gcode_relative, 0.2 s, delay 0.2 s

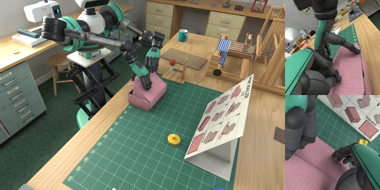R 536 -163 996, -8 0 -100, 100 0 -8, 96, tips 15 -9 123, 21 101 126, 4 102 126, -12 102 121, -28 100 105. L 523 -64 1024, 10 -37 -92, -29 88 -38, 0, tips 15 -51 121, 24 -46 124, 4 -50 125, -12 -51 121, -28 -53 109. Base. Camera 979 -888 1615, -39 66 -64, 85 53 3

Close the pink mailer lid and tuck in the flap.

T1 G91 G1 X0.9 Y0.2 Z-3.9 A0.4 B-3.9 C0.0 S84.5
T1 M100 (thumb) -0.4 8.2 1.2
T1 M100 (middle) 0.0 -0.8 0.0
T1 M100 (ring) 0.0 -1.7 0.0
T1 M100 (little) 0.1 -1.2 0.1
